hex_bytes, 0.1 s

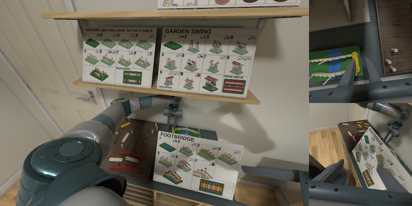R 271 404 122, -53 71 47, 66 0 75, 113. L 127 654 576, -1 100 -9, -98 1 22, 33. Base. Head 42 36. Camera 747, 0 59 81, 100 0 0

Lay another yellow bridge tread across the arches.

8037FE8028008008001EE800800800800800800BE1800800800800800
